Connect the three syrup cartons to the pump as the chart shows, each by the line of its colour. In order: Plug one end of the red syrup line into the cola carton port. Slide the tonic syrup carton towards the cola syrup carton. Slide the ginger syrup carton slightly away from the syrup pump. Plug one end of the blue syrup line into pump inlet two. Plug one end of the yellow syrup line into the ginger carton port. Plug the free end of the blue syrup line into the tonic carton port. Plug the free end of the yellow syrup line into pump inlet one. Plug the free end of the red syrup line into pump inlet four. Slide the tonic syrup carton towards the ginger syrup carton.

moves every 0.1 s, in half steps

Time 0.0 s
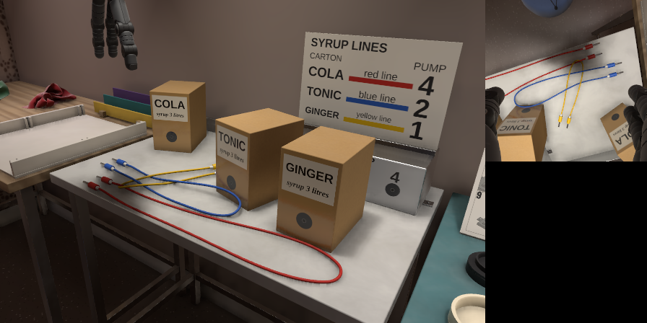C524 R434528453500600500446500584152t500408677i515590678m485590678e475438352

R497498500
B504502500
B513507500
B525512500
B533516500
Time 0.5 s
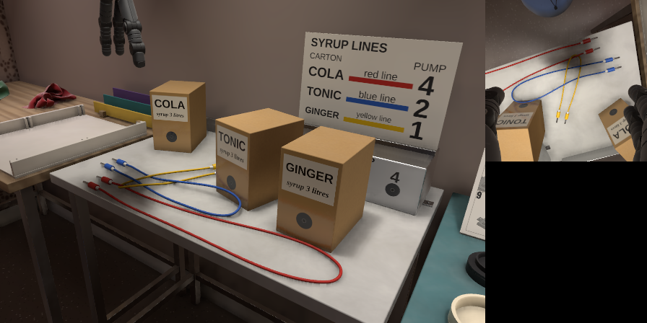C524 R438528459500600500446500584152t500408677i515590678m485590678e478438357

B536518500
B534517500
B526513500
B514507500
hold
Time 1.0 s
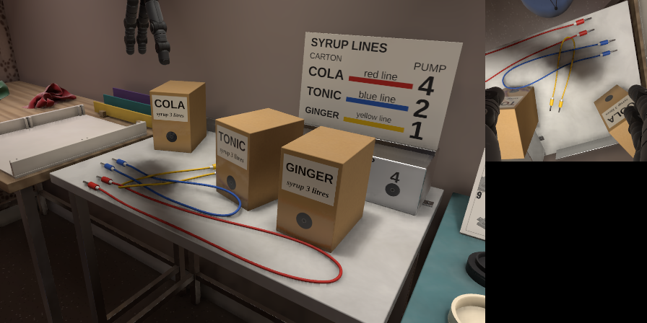C524 R446529473500600500446500584152t500408677i515590678m485590678e487438371

hold
hold
hold
hold
hold
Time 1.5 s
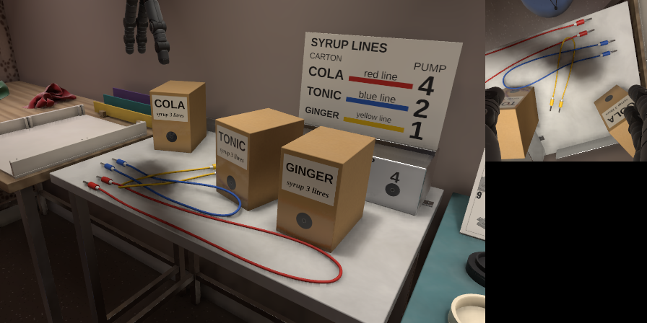C524 R446529472500600500446500584152t500408677i515590678m485590678e487438371

hold
hold
R497498500
hold
hold
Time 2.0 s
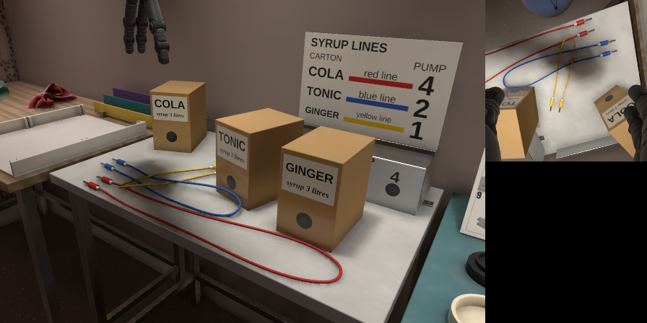C524 R446528472500600500446500584152t500408677i515590678m485590678e487438371

hold
hold
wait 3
R490508500498490499500t500501500i500499500m500499500e490488500
R482518496500480497500t500510500i500490500m500490500e477470497
R469530494500466497500t500512500i500488500m500488500e464456494
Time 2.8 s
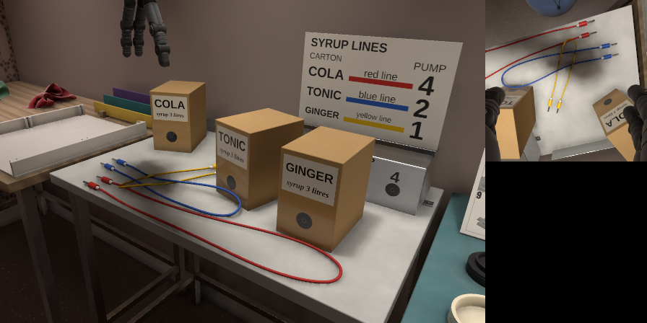C524 R445531472501600499440501580152t500411677i515587679m485587679e484435371

R462540490499456494500t500511499i500489499m500489499e454448497
R462548487499450494500t500508499i500490499m500490499e456456501
R463552486501448496500t500507500i500489500m500489500e473480504
R461554485501446496500t500506500i500488500m500488500
R458552485501446496500t500506500i500488500m500488500
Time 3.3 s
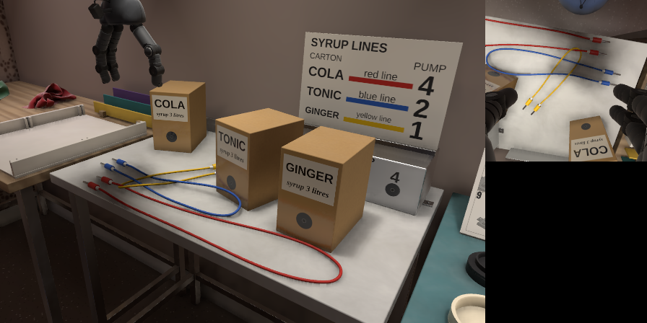C524 R435544468506600500411506545120t500426677i515568678m485568678e474426372

R457550486501448496500t500507500i500488500m500488500
R457550486501448496500t500508500i500488500m500488500e509522520
R459548488504448495500t500508500i500488500m500488500
R459550488504448495500t500509500i500488499m500488499
R458550485504448495500t500509500i500488493m500488493
